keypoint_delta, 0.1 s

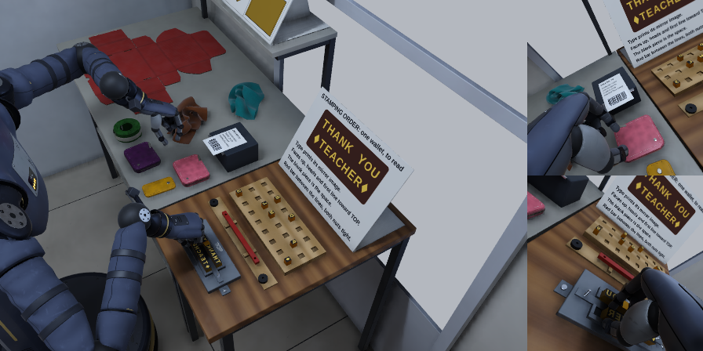R -185 1021 720, 9 100 4, 88 -10 47, 6, tips 15 31 124, 16 59 126, 7 45 62, -10 42 56, -22 42 51. L -264 919 1001, 12 97 -21, -87 0 -50, 11, tips 15 -28 124, 15 -65 125, 6 -44 74, -10 -40 66, -22 -39 59. Camera 1061, 0 73 68, 100 0 0

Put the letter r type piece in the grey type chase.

R499496500496501498504500502t500497500i500504500m500500500r500500500l501500501 L500500500496500497504500502t500500500i500499500m500500500r500500500l500500500
